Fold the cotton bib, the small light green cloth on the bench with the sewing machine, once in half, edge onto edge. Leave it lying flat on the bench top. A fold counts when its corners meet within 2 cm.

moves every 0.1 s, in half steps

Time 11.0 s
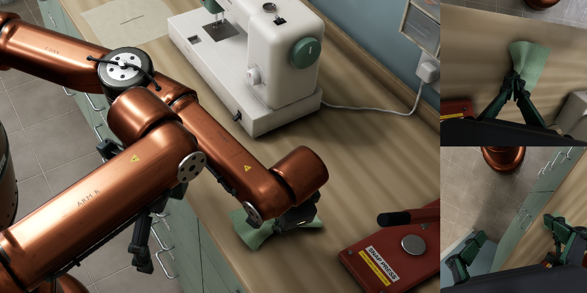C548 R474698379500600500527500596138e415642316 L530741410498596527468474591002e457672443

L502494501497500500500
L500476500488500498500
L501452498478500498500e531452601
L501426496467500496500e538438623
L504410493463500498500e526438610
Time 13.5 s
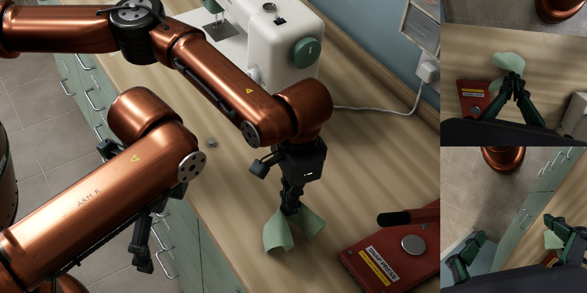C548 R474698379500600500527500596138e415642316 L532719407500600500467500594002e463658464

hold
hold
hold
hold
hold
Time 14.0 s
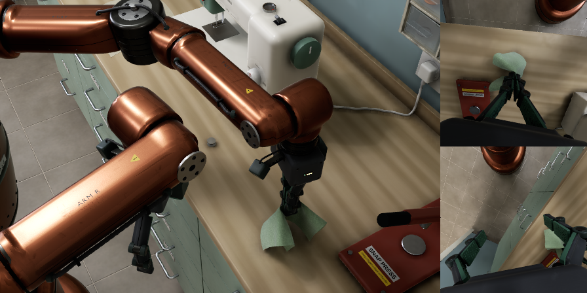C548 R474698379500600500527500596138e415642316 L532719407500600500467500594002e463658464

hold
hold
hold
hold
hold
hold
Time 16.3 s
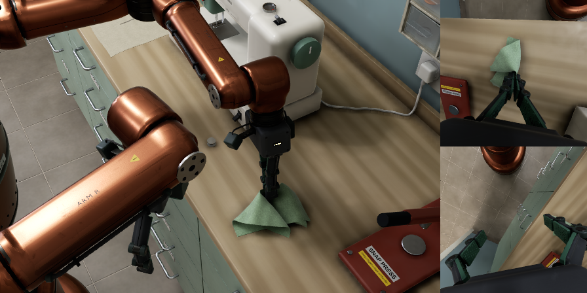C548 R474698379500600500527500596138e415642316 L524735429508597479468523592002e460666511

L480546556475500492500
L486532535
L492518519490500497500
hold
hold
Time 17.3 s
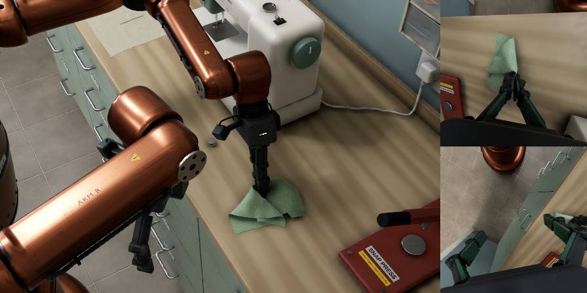C548 R475698379500600500527500596138e415642316 L521740435513595473469530590002e455669523

L486460467536492488500
L487478487521494494500
L490504512503496503500
L492528535485500511500
L493538543477504515500
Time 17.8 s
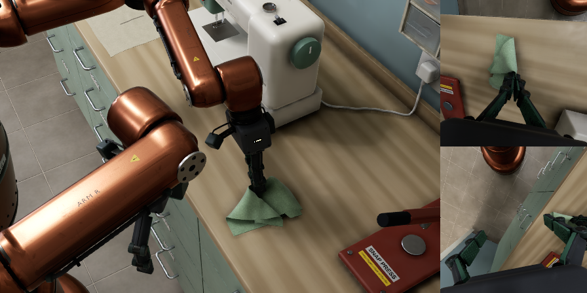C548 R474698379500600500527500596138e415642316 L519738434516597482466522592002e457665518

L495530535481504513500
L496518520
hold
hold
hold
hold
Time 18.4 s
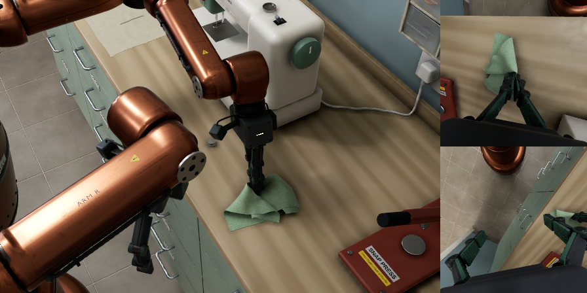C548 R474698379500600500527500596138e415642316 L518741438510596474467527590002e454668523

hold
hold
L497500500
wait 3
L498498499502500501523
L498496499
L498494499504500501500
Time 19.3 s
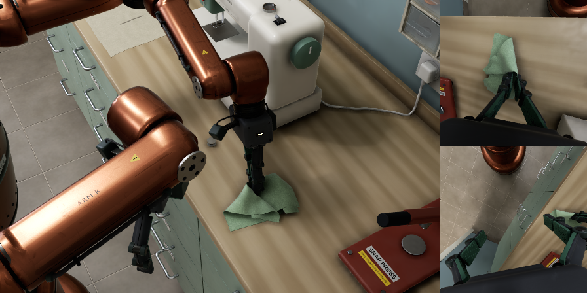C548 R474698379500600500527500596138e415642316 L518742438509596475467527590008e454668523

L500488500506500502500
L500476503506500502500
L501460506506500502500
L499438510506500502500
L499424510506500502500
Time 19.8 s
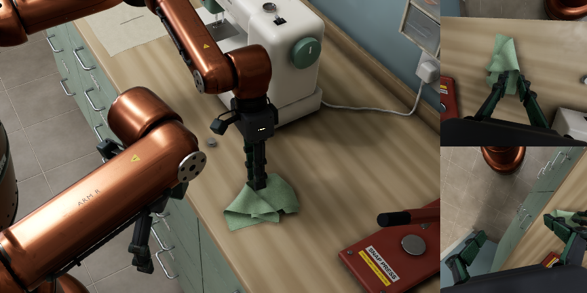C548 R474698379500600500527500596138e415642316 L518736439508597478466523591025e455666522

L499434510
hold
hold
hold
hold
hold
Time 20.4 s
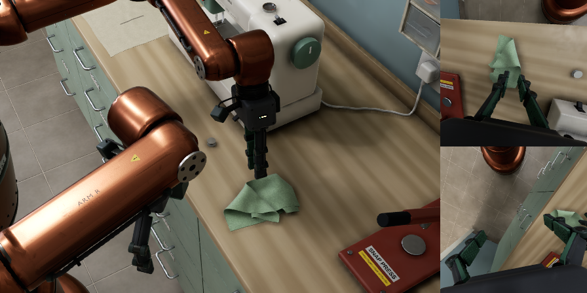C548 R474698379500600500527500596138e415642316 L518729440507598480466521592025e455662522

hold
hold
hold
L500498497
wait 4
L516504487512494505475e520492454
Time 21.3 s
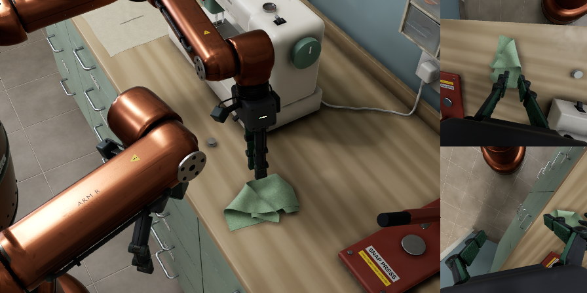C548 R474698379500600500527500596138e415642316 L518729440507598480466521592025e455662521

L531508472524486509500
L551516448531476513500
L561524433533470514500
L553538433525470510500
L541550441518472507500
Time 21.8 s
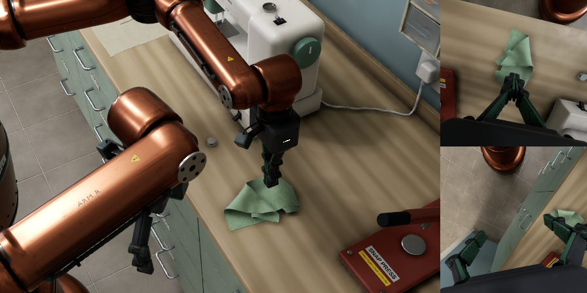C548 R475699379500600500527500596138e415642316 L526732431501600496453504588000e463663498

L525560458512480502500
L509564474
L484552482503506497500
L463534482500520497500
L443516481498534499500e497498531
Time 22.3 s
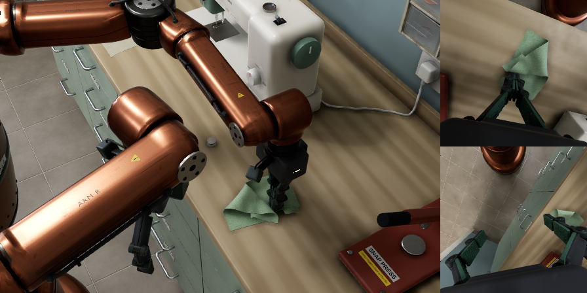C548 R475699379500600500527500596138e415642316 L527742425500600501449499586000e465668489

L434506479500542500500
L429502480500548500500
L429500482500548500500
L446500489499538502500
hold
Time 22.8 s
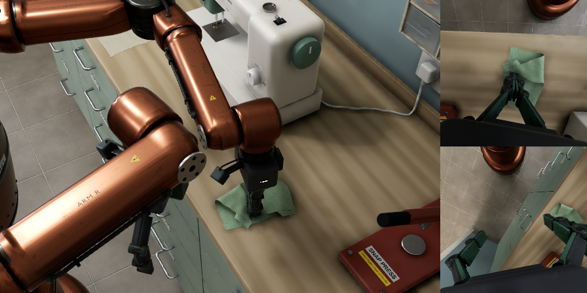C548 R474698379500600500527500596138e415642316 L515743422501600501475500597000e464667495

hold
hold
hold
hold
L477498496502510501500
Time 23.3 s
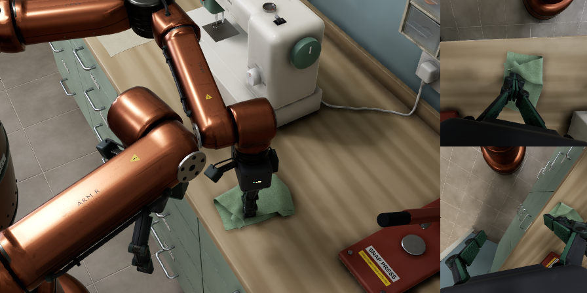C548 R474698379500600500527500596138e415642316 L514743421500600500479500598000e464667496

L455498491502522501500
L435498490500532500500
L428498492500538500500
L427498497500536500500e493488530
L429494501500532500500
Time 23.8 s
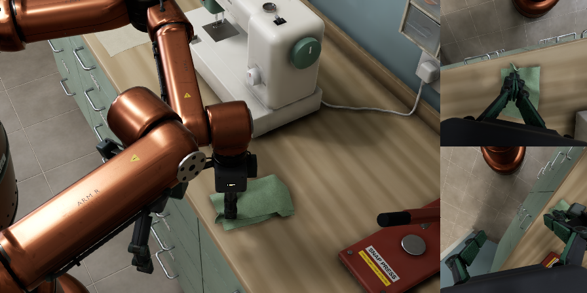C548 R474698379500600500527500596138e415642316 L504743420500600500497500600000e463666499

L439476501500518503500
L455452501500504503500
L477426502500486503500
L500410503500472500500
L529408506500462500500
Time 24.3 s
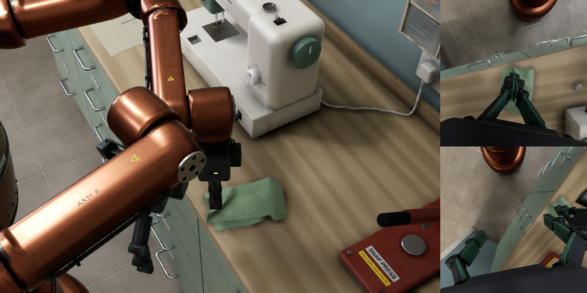C548 R474698379500600500527500596138e415642316 L496733421500600500497500600000e462661503

L552412509500458500500
L575430516502454501500
L585448516500456500500
L570470516500466500500
L544484510
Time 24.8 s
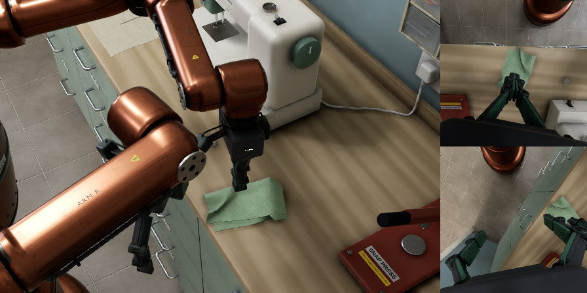C548 R475699379500600500527500596138e415642316 L509721423499600500471500596000e462656499

hold
hold
hold
hold
L510534498500498500500e502510494
L519568495500496500500e506526487
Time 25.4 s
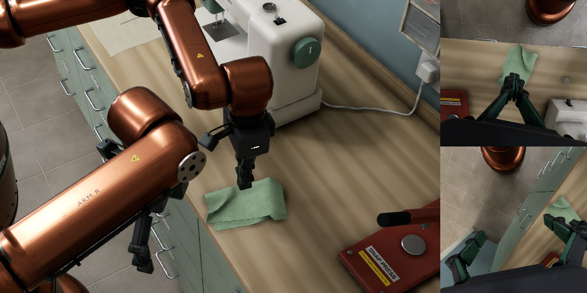C548 R474698379500600500527500596138e415642316 L511721423500600500469500595000e462656499

L529598493
L534608494
L528598497
L517580498
L508558499
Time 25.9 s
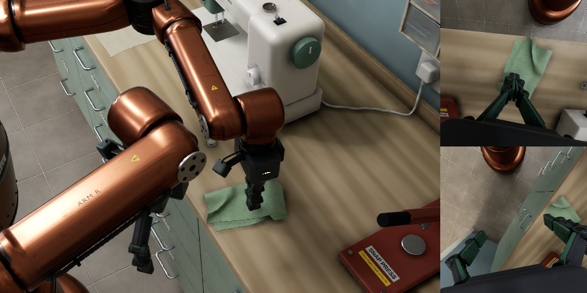C548 R475698379500600500527500596138e415642316 L516739422499600500467499594000e464665494

L504540498
L511524493
L520512488
L535504477
L550504468
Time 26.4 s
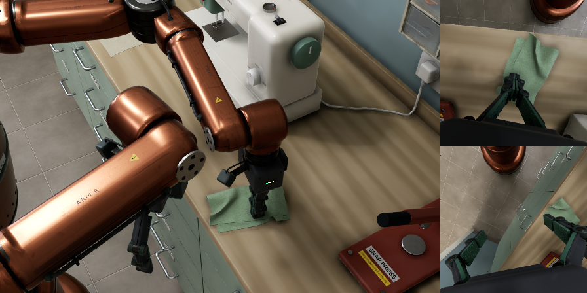C548 R474698379500600500527500596138e415642316 L519744421500600500467500594000e464668491

L559504463
L559502463
L544490472
L528472485
L514442502e498466493
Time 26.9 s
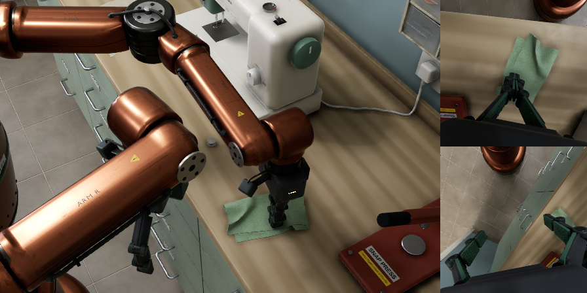C548 R474699379500600500527500596138e415642316 L527744415499600500467499594000e465670478

L506414521e496450520
L500398541e495442543
L496400554e495444550
L497426547
hold
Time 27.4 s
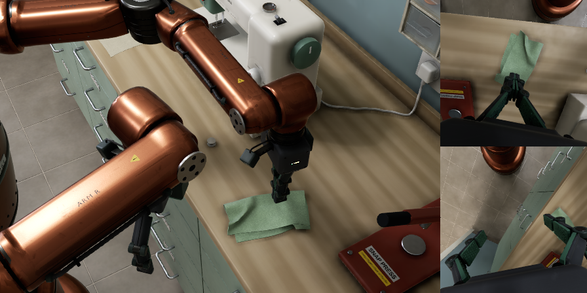C548 R475698379500600500527500596138e415642316 L529727422500600500467500594000e464660485

L497480513
hold
hold
hold
hold
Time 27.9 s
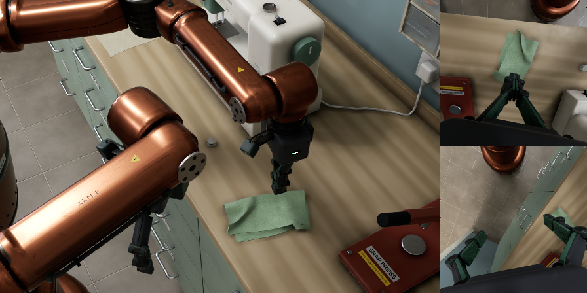C548 R474699379500600500527500596138e415642316 L528725423500600500467500594000e464659486

hold
R494500479 L471510481
R488500459 L441520464
R482498438 L410532446
R478498427 L395542436
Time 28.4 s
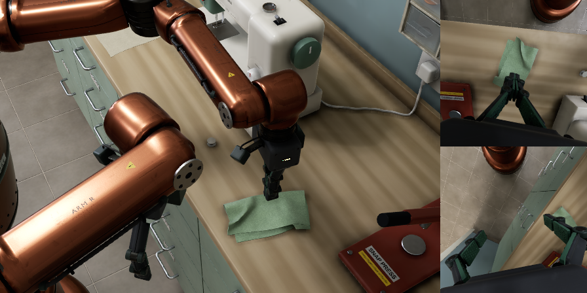C548 R473698375500600500527500596138e413642313 L523727420500600500467500594000e464660488

R479500428 L390552432
R483500436 L395560436e502518501
R486500452 L411564447e501518498
R488498464 L431560458e502522494
L455544473e502518494
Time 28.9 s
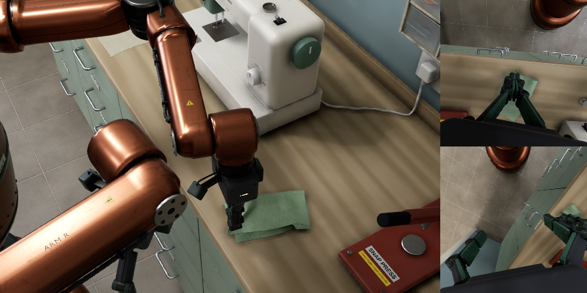C548 R470698363500600500527500596138e407643305 L504737408500600501467500594000e464663488

hold
R498500496
hold
L499500502
R500500500
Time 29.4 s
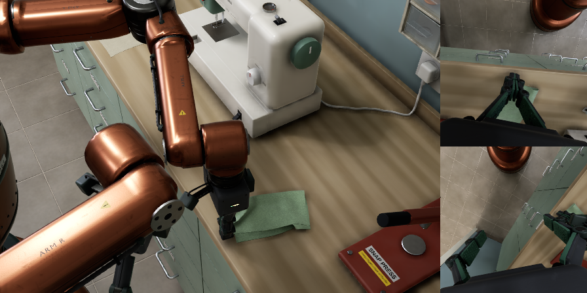C548 R470698362500600500527500596138e406643304 L501741407500600500467500594000e465665488

hold
hold
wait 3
L500510503498500499500
L502518504
L502522504
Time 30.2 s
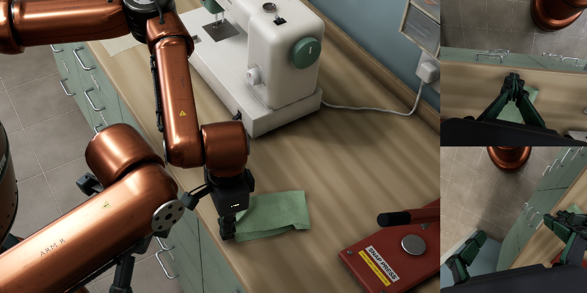C548 R470698362500600500527500596138e406643304 L502742407500600500467500594000e465665488

L502520501
hold
L500506497
L503502490
L507502480
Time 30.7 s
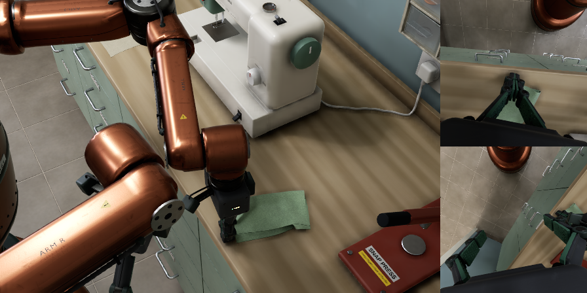C548 R470698362500600500527500596138e406643304 L502744407500600500467500594000e465666488

L510502469
L512502463
L509502471
L505502481
hold
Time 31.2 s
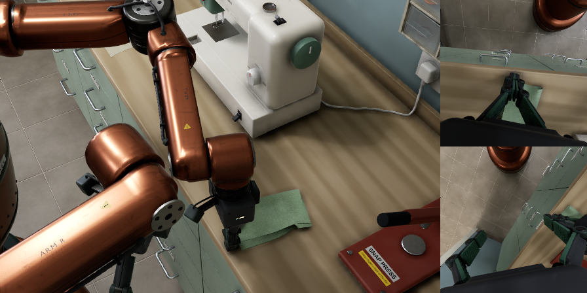C548 R470699362500600500527500596138e406643304 L504744402500600500467500594000e465667482

hold
hold
L498486499
L501472498500506500520
L513454503500524500500
L529446509500550500540
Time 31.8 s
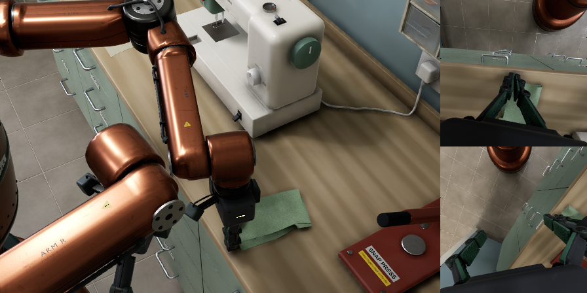C548 R470699362500600500527500596138e406643304 L504741401500600500469500595006e465666482

L555450515500582500500
L580460520500606500537e499488473
L597476521500624500500e499498457
L606488523501632498500e499504445
L607502524501634498500
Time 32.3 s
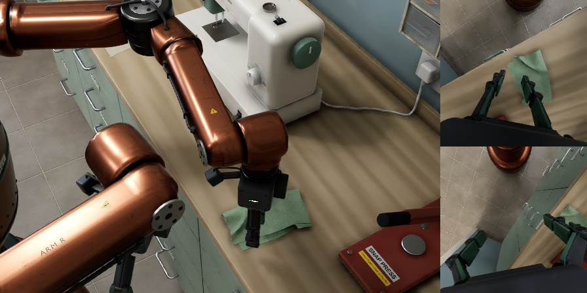C548 R470698362500600500527500596138e406643304 L518734404500600499531501595050e465664477

L606510526503630497500
L593522526504614495500
L577528523504596495500
L553534515502568494500
L532536508501544496500
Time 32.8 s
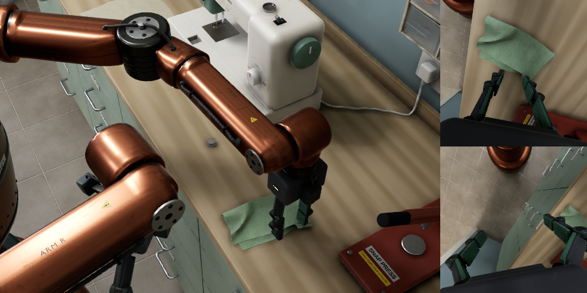C548 R470699362500600500527500596138e406643304 L535738409500600500586499551051e464669463

L515530504501524496500
hold
hold
hold
L502500501
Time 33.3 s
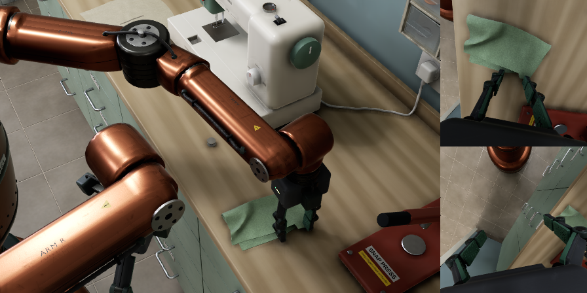C548 R470698362500600500527500596138e406643304 L537741409502600501591498542051e463671462

hold
hold
hold
L500504500
L501508498
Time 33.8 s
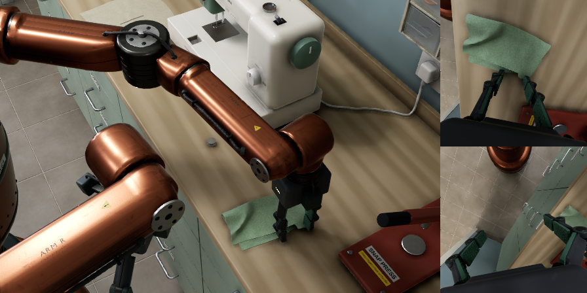C548 R470698362500600500527500596138e406643304 L537742409502600501591498542051e463672462

L501512498
L501512498
hold
L498506499500500500506
L496506499
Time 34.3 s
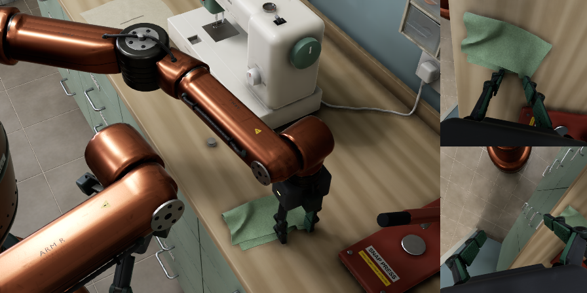C548 R470698362500600500527500596138e406643304 L537743409502600501591498542053e463673461

L494506498500500500512
L491506498
L490504497500500500506
L488506495
L488506495499500502509
